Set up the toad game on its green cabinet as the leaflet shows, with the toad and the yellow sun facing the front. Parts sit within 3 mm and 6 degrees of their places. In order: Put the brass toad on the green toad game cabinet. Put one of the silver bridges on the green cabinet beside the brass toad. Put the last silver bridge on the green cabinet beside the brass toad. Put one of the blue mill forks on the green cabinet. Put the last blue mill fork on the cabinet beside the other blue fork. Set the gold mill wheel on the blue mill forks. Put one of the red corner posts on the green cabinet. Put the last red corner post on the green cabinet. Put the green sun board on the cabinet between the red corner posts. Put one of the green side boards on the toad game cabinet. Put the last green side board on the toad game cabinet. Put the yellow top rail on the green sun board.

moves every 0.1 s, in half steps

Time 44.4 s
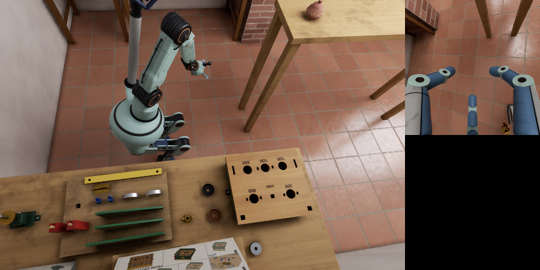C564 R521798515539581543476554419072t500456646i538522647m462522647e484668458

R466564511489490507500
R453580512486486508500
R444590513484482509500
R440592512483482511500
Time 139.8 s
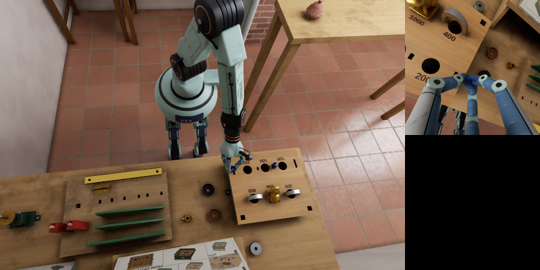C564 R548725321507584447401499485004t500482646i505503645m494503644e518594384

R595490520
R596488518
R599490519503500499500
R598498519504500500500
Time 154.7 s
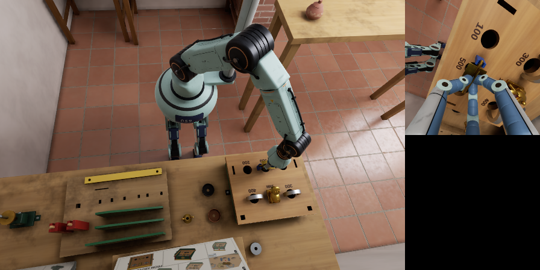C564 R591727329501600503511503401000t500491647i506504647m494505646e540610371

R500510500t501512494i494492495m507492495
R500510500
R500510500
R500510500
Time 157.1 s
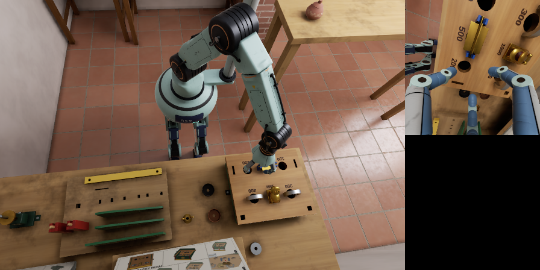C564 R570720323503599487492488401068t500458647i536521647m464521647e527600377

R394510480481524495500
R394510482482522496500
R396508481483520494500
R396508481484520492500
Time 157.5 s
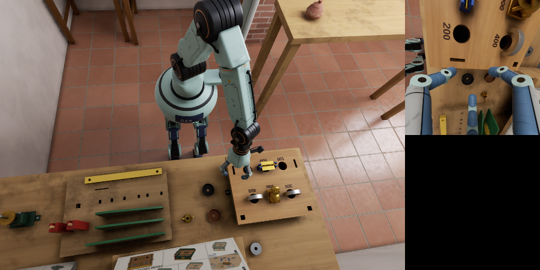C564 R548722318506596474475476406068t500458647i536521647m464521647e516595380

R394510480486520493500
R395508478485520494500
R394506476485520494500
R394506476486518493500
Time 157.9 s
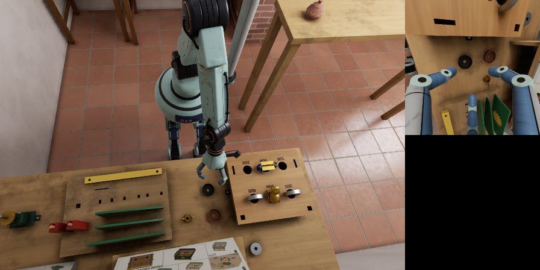C564 R525724313507593463460469414068t500458647i536521647m464521647e508594381

R392506475488518493500
R389502472488520493500
R387500471486520493500
R387500471486518491500
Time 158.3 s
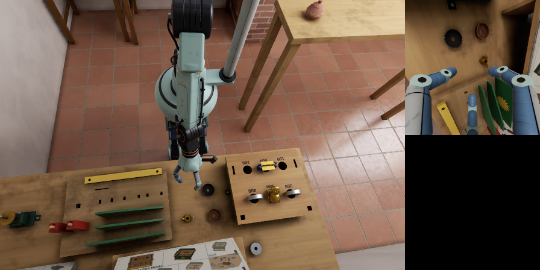C564 R505726308507589454448464422068t500458647i536521647m464521647e500594378

R386500473489518490500
R386502473489518490500
R387504476488518487500
R389502478488516487500
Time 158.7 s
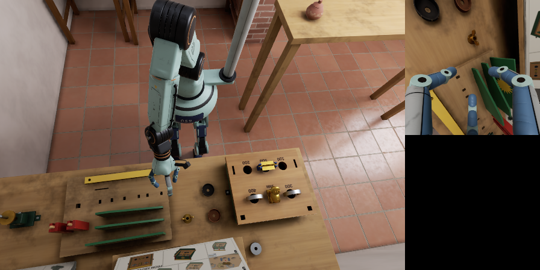C564 R478726302510583445434464434068t500458647i536521647m464521647e488597374

R390502481488516487500
R391504479488516485500
R389504478487516483500
R388504480487514483500
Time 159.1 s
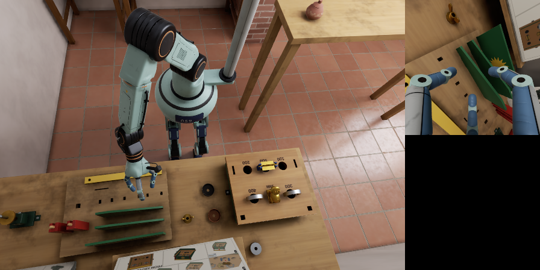C564 R454727297513577437423468445068t500458647i536521647m464521647e474603370

R390502481487512484500
R389502478487512484500
R391502479487514483500
R389504478489514483500
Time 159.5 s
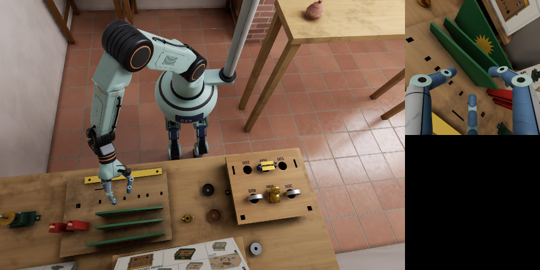C564 R431727292517569430414475455068t500458647i536521647m464521647e458611368

R389504476488512485500
R392504475488512485500
R394504476489514483500
R394506474489516483500
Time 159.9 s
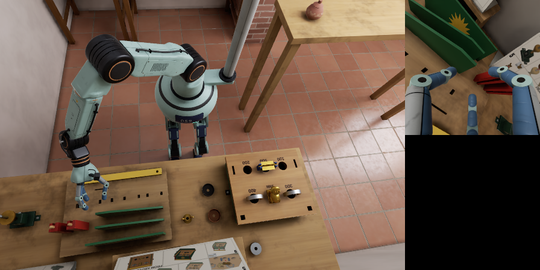C564 R407728286518562423408483465068t500458647i536521647m464521647e444623367

R391508471489516483500
R393508465489518483500
R396510459490522481500
R415514452492520482500
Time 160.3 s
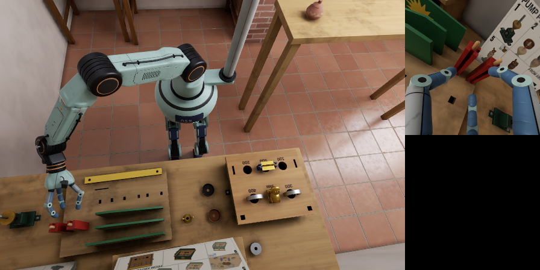C564 R384730278516554417403495478068t500458647i536521647m464521647e431639366

R443520447494516487500
R470522448496510494500
R491520456
R502514471
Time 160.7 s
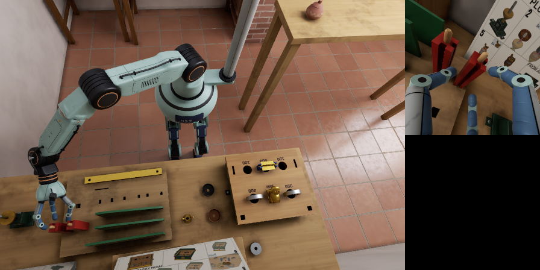C564 R379734268514552416401500483068t500458647i536521647m464521647e427652363

R503506486
hold
hold
hold
R503508491t500512500i490494500m510494500
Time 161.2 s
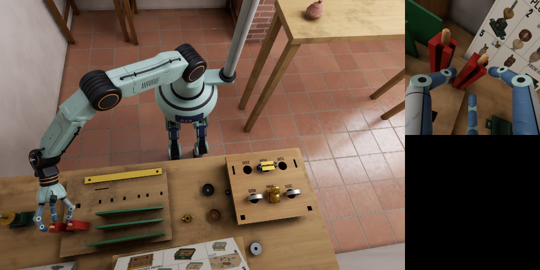C564 R379734267514552415401499483068t500458647i536521647m464521647e428653362

R505514481501502498500
R504514478t500513500i489494500m510494500
R502510482t500513500i489494500m511494500
R502506490t500513500i489494500m510494500
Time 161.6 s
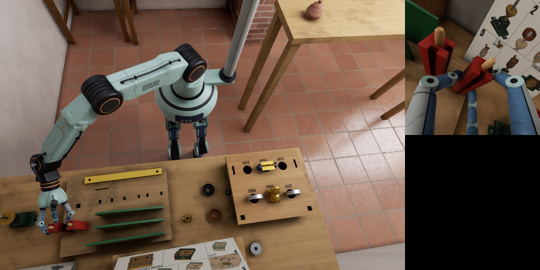C564 R380737263514552416401500484044t500471647i527515647m473515647e428657360

Rt500502499i499499499m501499499
Rt500506496i495494496m504495497
Rt500512494i491490494m509491494
Rt500515493i487489493m513489493
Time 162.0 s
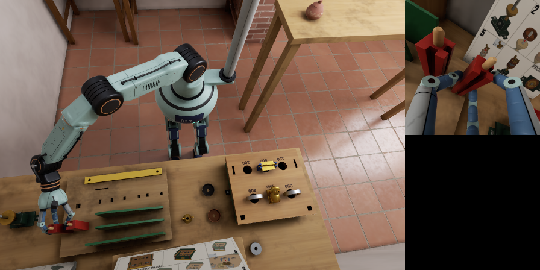C564 R380737263514552415401500484037t500472647i521514646m478514646e428657360

Rt500515494i490490495
Ri493490496m507491496
Ri496489496m504491497
Rm503491497
Ri497488496m502490497
hold
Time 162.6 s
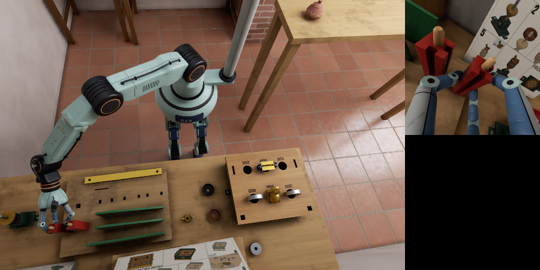C564 R380737263514552415401500484031t500472647i517513644m483512644e428657360

Ri498488497
R498498499
R498484499i499488498m501490498
R500468500
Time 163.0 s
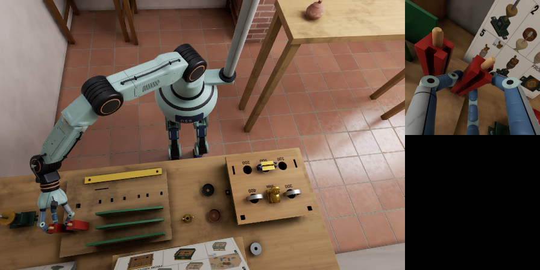C564 R380736262514552416401500484031t500472647i517513644m483512644e428657360

R500452500499500502500
R500438494497502503500i500487497m500490498
R502418482493504506500
R511402470490506509500
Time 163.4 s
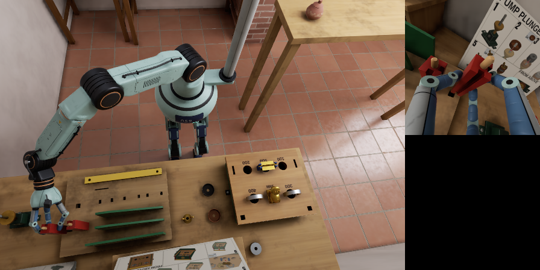C564 R380723261511550414401497486031t500471647i518512645m483511644e431647361

R537400463488506510500
R564412466488506509500
R591432474492504504500
R609452482496502500500
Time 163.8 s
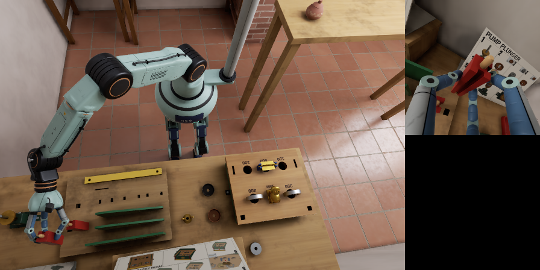C564 R389705254505543410401491490031t500471647i518511645m483511644e443630360

R618470492498500499500
R621480500499498497500t500517493i500489497m499490498
R624488505
R622494509503498497500
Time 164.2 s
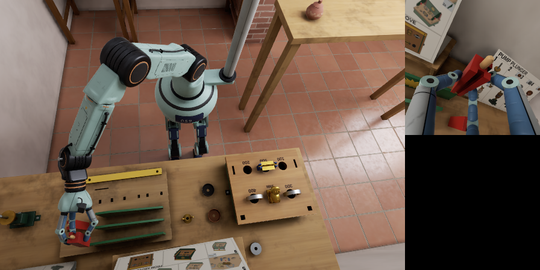C564 R418699254505542409401491491031t500471647i518511644m483511644e458617361

R626498512
R623500513503498499500
R620500514503498499500
R622500515503498499500
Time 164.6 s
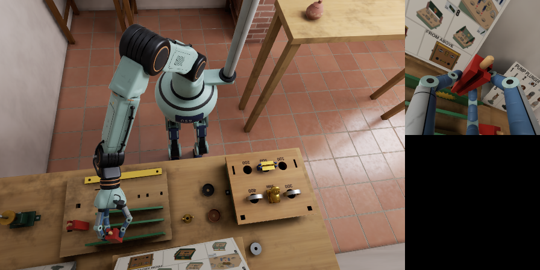C564 R445699257506543410401492490031t500471647i518511644m483511644e472608363

R624502516504500500500
R626502516
R622502515504498501500
R622502515504498501500
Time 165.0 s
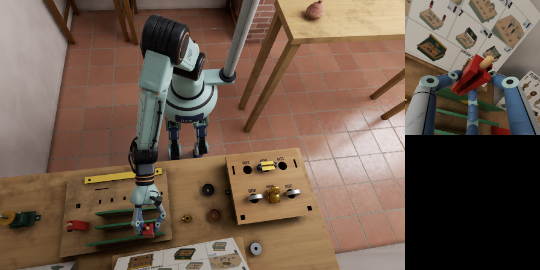C564 R472699261505545411401492490031t500471647i518511644m483511644e485602366

R625502514504500500500
R622502515505500498500
R625504514505498498500
R622504515503496499500
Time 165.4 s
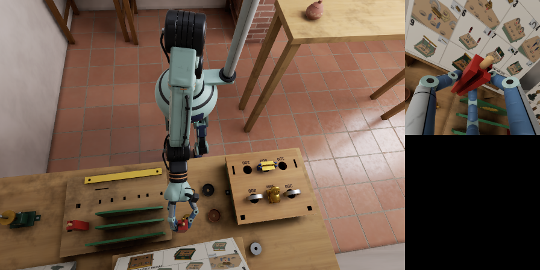C564 R496700264505548412401493490031t500471647i518511644m483511644e497599369

R622506515503496497500
R622504515503496497500
R622504515503496497500
R623506518501496496500
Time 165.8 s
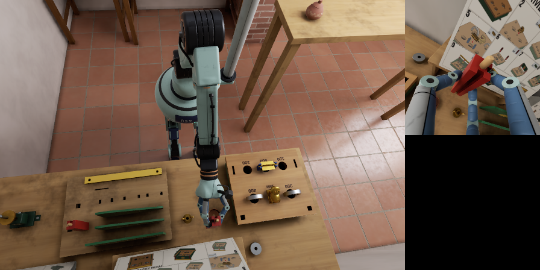C564 R522701267508550414401494488031t500471647i518511644m483511644e508599371

R623506518500496496500
R622506517500496496500
R622504517
R623506520499496497500
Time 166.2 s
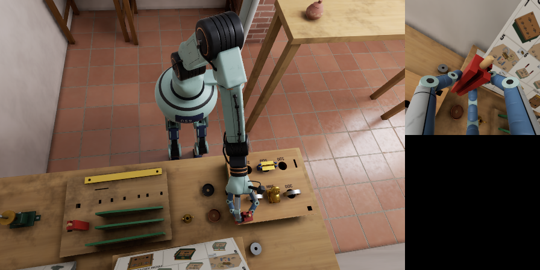C564 R552702272511550414401497486031t500471647i518511644m483511644e519602370

R623506520
R621506519496498499500
R623504520
R625506520
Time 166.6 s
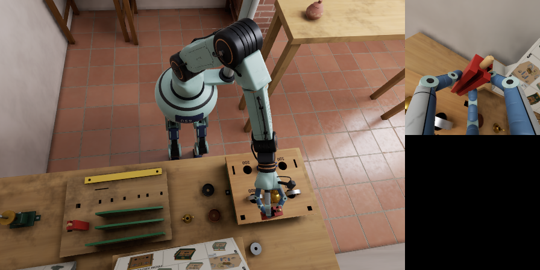C564 R579703276512548413401498484031t500471647i518511644m483511644e532607370

R622506521498500499500
R622506521
R623506520
R621508519
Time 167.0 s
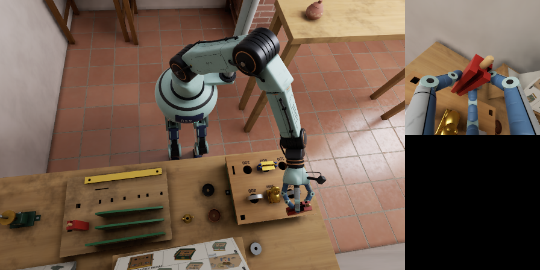C564 R602704281512548413401498485031t500471647i518511644m483511644e547615372

R619510518503498499500
R613514518505496498500
R586526515
R558538511503498499500
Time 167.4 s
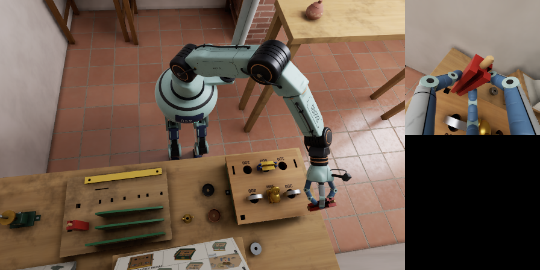C564 R629709285513550415401499484031t500471647i518511644m483511644e560626373

R528540504
R506534500501498498500
R498520499
hold
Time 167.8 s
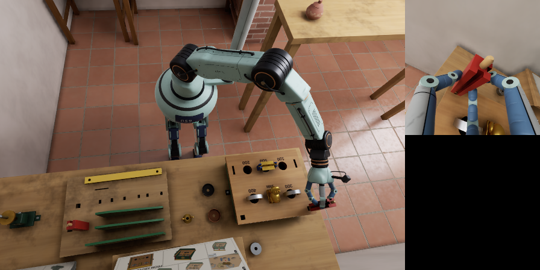C564 R632716286514551415401499483031t500471647i518511644m483511644e563631372

hold
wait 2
R498502499
R498506499499498497500
R496506499500498496500
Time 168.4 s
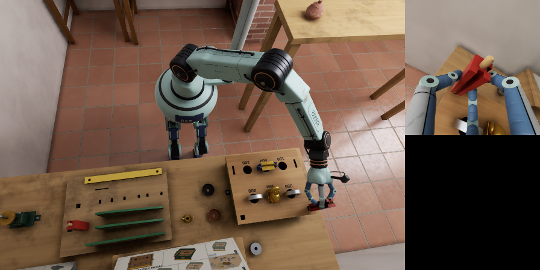C564 R632716286515551415402500483031t500471647i518511644m483511644e563631372

R496506500
R499508502
R502510501
R501510498
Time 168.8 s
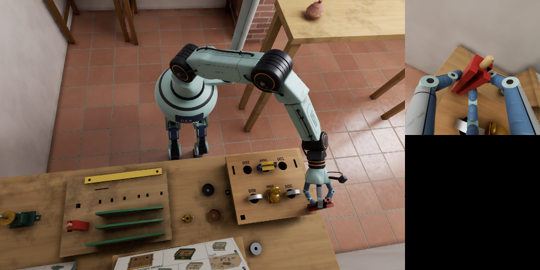C564 R632718286516551415402501482031t500471647i518511644m483511644e563632371

R500508500
R500508500
R500510500
R500510500
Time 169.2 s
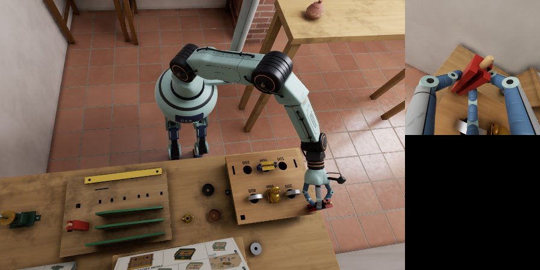C564 R632720286516550415402501482031t500471647i518511644m483511644e564633371

R500510500
R500510500
R500508500
hold
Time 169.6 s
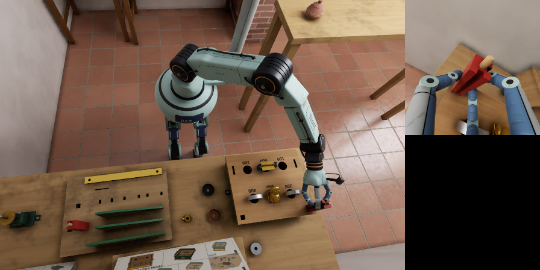C564 R632722285516550415402501482031t500471647i518511644m483511644e564634370

hold
R498500499t500509497i499496499m500496500
Rt500501500i499500500m501500500
R498500499t500498500i502501500m498501500
Rt500496500i504502500m496502500
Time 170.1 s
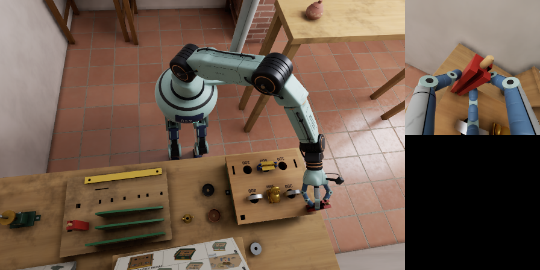C564 R631722286516550415402501482034t500468647i518513644m482512644e564634370

Rt500490499i513506501m487506501
Rt500489499i515507502m485507502
Rt500494500i512505502
Rt500499500
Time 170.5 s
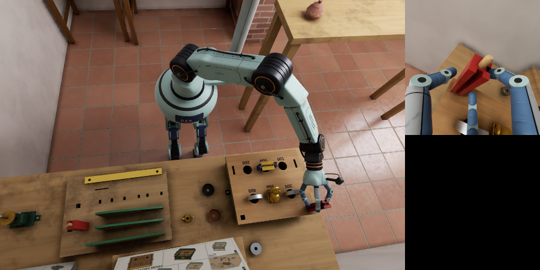C564 R631722285516550415402501482059t500458647i531518646m469518646e564634370

R499498504t500499500i505502501m495503501
R497492514t500499500i504502500m496502501
R495484526
R489476536m498501500
